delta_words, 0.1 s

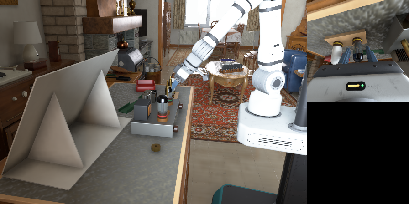R 81 338 1093, -55 81 18, -31 0 -95, 48. Camera 1333, 0 34 94, 100 0 0

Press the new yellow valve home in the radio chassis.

R up 1 close 28
